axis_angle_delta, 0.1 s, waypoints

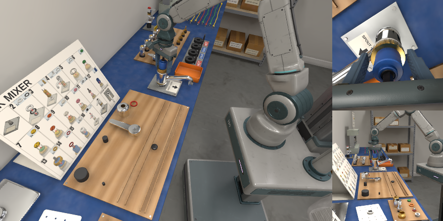R 474 -322 104, 0 0 -100, 73 -68 0, 63. Camera 499 431 641, -6 -66 -75, -100 -1 9

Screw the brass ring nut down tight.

position: 0.0 0.0 0.0; rotation: -0.02 0.00 1.00 14.4
